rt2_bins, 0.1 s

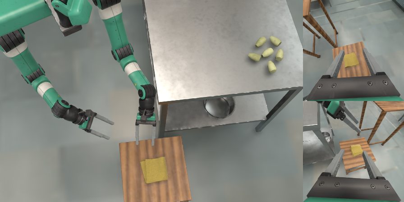R 356 -14 872, 53 59 -62, 74 -67 0, 60. L 479 105 847, 61 -38 -69, -53 -85 0, 60. Base. Camera 862 -82 2316, -34 20 -92, 48 87 1

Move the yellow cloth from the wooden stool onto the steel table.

0 128 128 121 128 128 128 64 128 128 121 128 128 128 64 128 128 128
